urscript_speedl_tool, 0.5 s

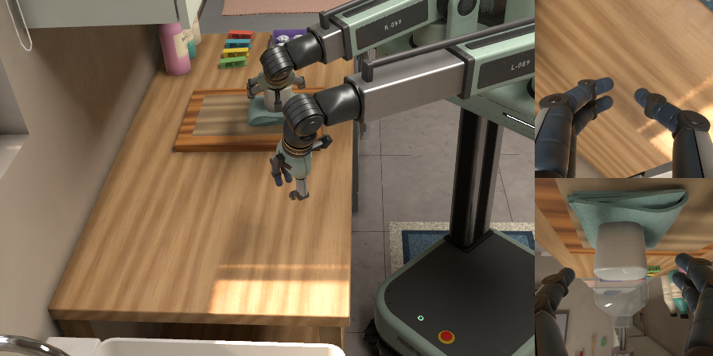R -60 924 1514, -6 70 71, -100 0 -8, 111, tips 0 -64 146, 12 64 147, -12 63 147. L -37 914 1106, -16 93 32, 43 36 -83, 23, tips 0 20 145, 12 -19 147, -12 -19 147. Camera 1051, -6 62 78, 100 9 0

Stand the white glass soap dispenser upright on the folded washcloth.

speedl(in_tool([0.019, 0.000, -0.121, 0.00, 0.00, 0.00]), a=5) # right
rq_move(32) # right
set_thumb([0.000, 0.000, 0.000]) # right
set_index([0.000, 0.000, 0.000]) # right
set_middle([0.000, 0.000, 0.000]) # right
speedl(in_tool([0.000, 0.000, 0.000, 0.00, 0.00, 0.00]), a=5) # left
rq_move(209) # left
set_thumb([0.000, 0.000, 0.000]) # left
set_index([0.000, 0.000, 0.000]) # left
set_middle([0.000, 0.000, 0.000]) # left
